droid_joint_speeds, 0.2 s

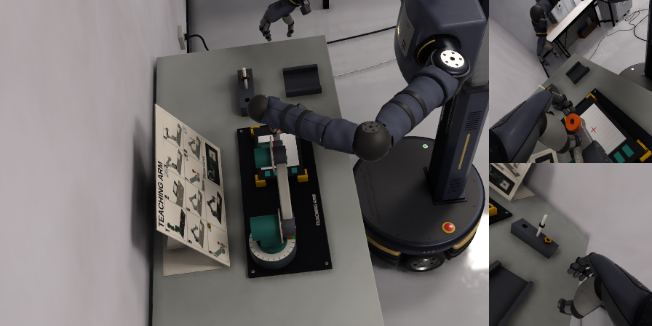R joints 79 67 -85 130 -131 73 -112, 477 -237 130, 0 1 -100, 100 1 0, 52, tips 15 13 124, 21 80 126, 4 80 125, -12 81 122, -28 82 109. L joints 104 47 -109 88 134 -66 -70, 525 177 171, 0 2 -100, 16 99 2, 41, tips 14 -19 124, 24 -75 126, 7 -75 125, -10 -39 63, -22 -39 58. Torso joints 679. Base. Camera 521 1337 1625, 6 -58 -81, -99 6 -12

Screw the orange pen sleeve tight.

[0.00, 0.00, 0.00, 0.00, 0.00, -0.01, 0.00, 0.46, 0.000, 0.000, 0.000, 0.000, 0.000, 0.000, 0.000, 0.000, 0.000, 0.000, 0.000, 0.000, 0.000, 0.000, 0.000, 0.43, 0.39, -0.44, 0.85, -0.80, 1.20, 2.12, 0.57, 0.000, 0.000, 0.000, 0.000, 0.000, 0.000, 0.000, 0.000, 0.000, 0.000, -0.001, 0.009, 0.000, 0.000, 0.000, 0.002, 0.000, 0.000, 0.00]
